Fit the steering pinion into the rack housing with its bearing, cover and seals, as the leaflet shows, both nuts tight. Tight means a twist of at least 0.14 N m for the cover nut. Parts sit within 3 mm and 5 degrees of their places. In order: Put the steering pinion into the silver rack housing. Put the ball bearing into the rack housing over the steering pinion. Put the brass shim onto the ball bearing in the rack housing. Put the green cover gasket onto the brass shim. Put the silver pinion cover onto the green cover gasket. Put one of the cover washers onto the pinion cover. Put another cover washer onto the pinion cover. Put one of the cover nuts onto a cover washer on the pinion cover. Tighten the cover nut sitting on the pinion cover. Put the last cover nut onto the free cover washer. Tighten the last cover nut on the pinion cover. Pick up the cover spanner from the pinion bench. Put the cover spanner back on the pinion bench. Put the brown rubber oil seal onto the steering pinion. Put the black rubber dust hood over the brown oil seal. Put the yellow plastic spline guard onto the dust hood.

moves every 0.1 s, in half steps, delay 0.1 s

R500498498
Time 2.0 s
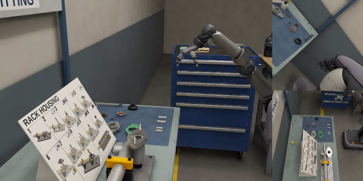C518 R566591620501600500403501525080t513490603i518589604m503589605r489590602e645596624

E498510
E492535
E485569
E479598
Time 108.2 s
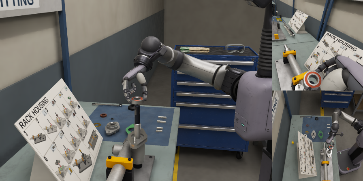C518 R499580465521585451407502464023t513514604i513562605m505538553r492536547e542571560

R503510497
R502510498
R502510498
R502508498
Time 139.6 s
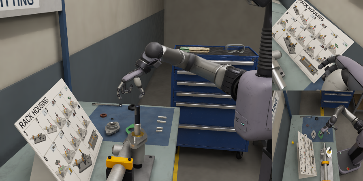C518 R493597510502596474400500491043t513501600i513578601m505537562r492534555e561577578

R508572582477518499500t500498503i500502503
R510572580479518499500
R508572580479518499500t500498502i500502502
R505576577480516501500t501498502
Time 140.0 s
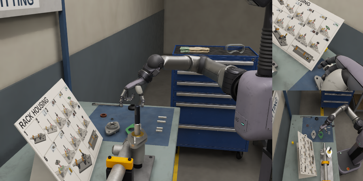C518 R494610525499592460400500502047t513499603i512581604m505537562r492534555e578582586

R501580569482514500500t500498501
R503576551
R505570530496504499500
R504556516
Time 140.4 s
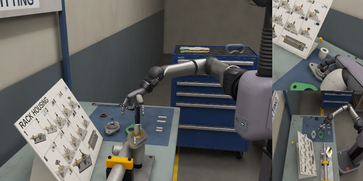C518 R495624536496587451400500509050t513497604i512582605m505537562r492534555e589584588

R504540507
R503522503
hold
R500502500
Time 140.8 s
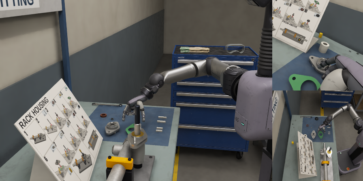C518 R495631538496587451400501510050t513497604i512582605m505537562r492534555e590584588

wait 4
R499498496
hold
hold
R500498498
hold
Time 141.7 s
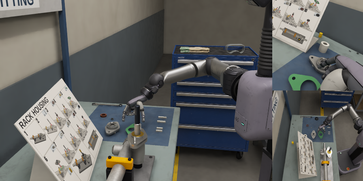C518 R495631538496587451400501510050t513497604i512582605m505537562r492534555e590585588

hold
hold
Rt500498500i500502500
Rt500496500i500505500
Rt500494499i500506499
Rt500495499i500505499
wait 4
R500504498t500503501i500497501
R499512496500502500500t500507502i500493502m500500498r500500498
R499522496t500501500i500499500m500500501r500500501
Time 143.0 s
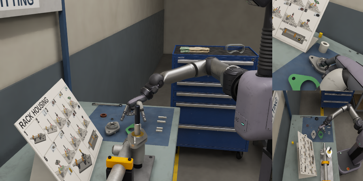C518 R495631538496587451400501510060t513490603i512589604m505537562r492534555e589585588

R499528496t500507502i500493502m500500499r500500499
R498534498t500502500i500499500m500500501r500500501
R498536498t500505501i500494501
R498532498t500500499i500500499
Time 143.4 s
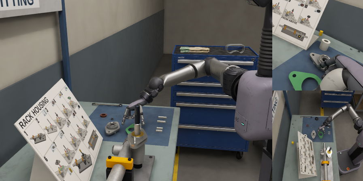C518 R495636538496587451401501511051t513496605i512583606m505537562r492534555e588585588

R500526498t500501501i500501500
R500518500t500504501i500499500m500500498r500500498
R500514500t500498500i500504499m500500501r500500501
Rt500501500i500502500m500499500r500500501
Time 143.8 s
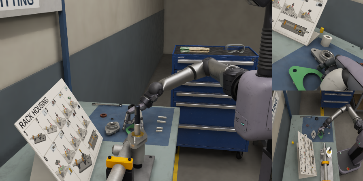C518 R494641538496587451401501511047t513498605i512579607m505537562r492534555e587585588

Rt500505500i500498500m500500498r500500499
R502500498t500507501i500494501m500500497
Rt500498499i500503499m500500501r500500501
Rt500499500r500500501
